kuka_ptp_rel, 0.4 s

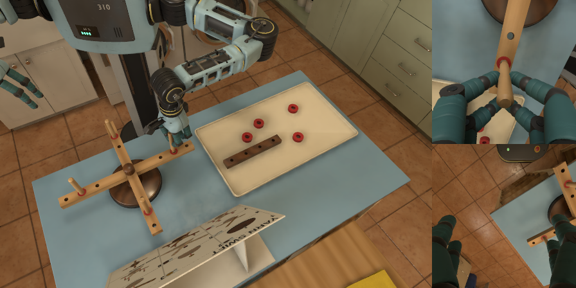R joints 93 43 -64 109 -78 115 160, 411 -157 1106, 0 0 -100, 0 100 0, 112, tips 19 -66 131, 19 66 131, -19 66 131, -19 -66 131. L joints 80 69 -79 122 89 -93 98, 399 256 947, -2 -1 -100, -70 -71 2, 7, tips 19 12 129, 19 -11 130, -19 -6 131, -19 4 131. Torso joints 682. Base. Camera 903 401 1689, -55 -3 -83, -6 100 1

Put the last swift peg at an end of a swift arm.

L: PTP_REL {A1 -0.28, A2 0.15, A3 -0.12, A4 0.19, A5 -0.27, A6 0.29, A7 0.03}
L: GRIP(0.0)
